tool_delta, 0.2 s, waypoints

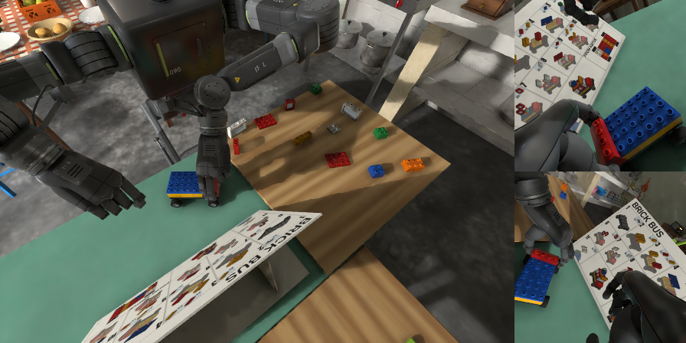R -267 430 213, 0 100 0, 94 0 -33, 35, tips 15 12 112, 15 81 113, 6 43 74, -10 40 66, -22 39 60. L -118 534 320, 0 100 0, 5 0 100, 64, tips 17 -10 125, 23 -90 127, 5 -88 126, -10 -43 56, -22 -41 51. Base. Camera 592, 0 84 55, 100 1 0

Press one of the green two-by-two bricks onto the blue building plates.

R500500500500500500501t500500500i500500500m500500500r500500500l500500500 L500501482500500500520t498513500i501489499m501493500r500502506l500501503 B500500500
